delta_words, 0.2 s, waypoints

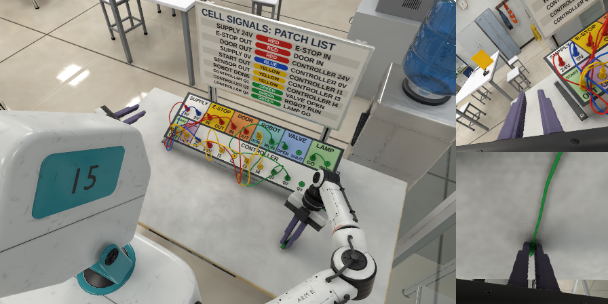R 197 963 383, -36 86 -37, 72 0 -70, 11. L -334 803 831, 44 34 83, 71 44 -55, 23. Base. Camera 981, 0 79 62, 100 0 0

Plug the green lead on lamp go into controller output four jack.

R right 2 up 28 away 3 tipaway 1 close 11 L right 0 B500500500
